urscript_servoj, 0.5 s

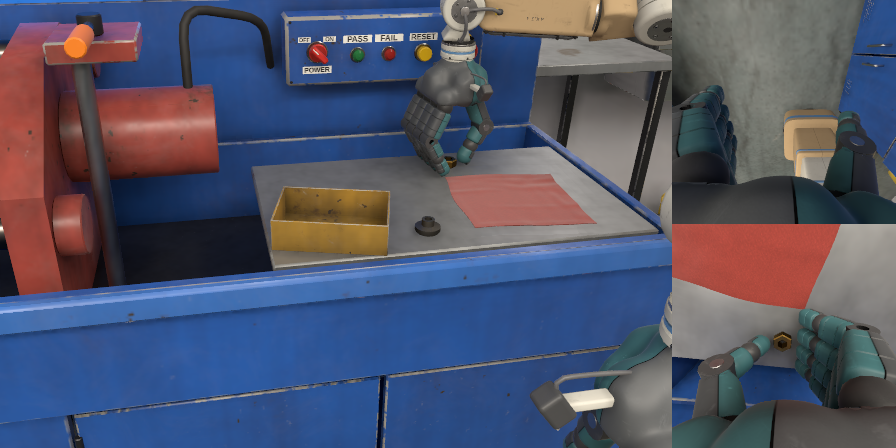R joints 28 46 57 -138 92 158, 524 -585 27, 0 0 -100, 99 12 0, 39, tips 0 -35 180, 43 30 183, 14 30 183, -14 30 183, -43 30 183. L joints 50 12 49 14 -97 96, 661 241 47, 0 0 -100, 0 -100 0, 156, tips 0 97 180, 43 -93 183, 14 -93 183, -14 -93 183, -43 -93 183. Torso joints 561. Camera 968 536 495, -18 -87 -46, -98 20 1
servoj([0.4908, 0.7978, 0.9960, -2.4140, 1.6028, 2.7597]) # right
rq_move(191) # right
set_thumb([0.000, -0.035, 0.180]) # right
set_index([0.043, 0.030, 0.183]) # right
set_middle([0.014, 0.030, 0.183]) # right
set_ring([-0.014, 0.030, 0.183]) # right
set_little([-0.043, 0.030, 0.183]) # right
servoj([0.8750, 0.2097, 0.8547, 0.2409, -1.6925, 1.6751]) # left
rq_move(0) # left
set_thumb([0.000, 0.097, 0.180]) # left
set_index([0.043, -0.093, 0.183]) # left
set_middle([0.014, -0.093, 0.183]) # left
set_ring([-0.014, -0.093, 0.183]) # left
set_little([-0.043, -0.093, 0.183]) # left
set_torso([0.561])

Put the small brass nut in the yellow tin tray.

servoj([0.4901, 0.7956, 0.9909, -2.4144, 1.5943, 2.7563]) # right
rq_move(212) # right
set_thumb([0.000, -0.029, 0.180]) # right
set_index([0.043, 0.023, 0.183]) # right
set_middle([0.014, 0.023, 0.183]) # right
set_ring([-0.014, 0.023, 0.183]) # right
set_little([-0.043, 0.023, 0.183]) # right
servoj([0.8770, 0.2096, 0.8507, 0.2408, -1.6909, 1.6749]) # left
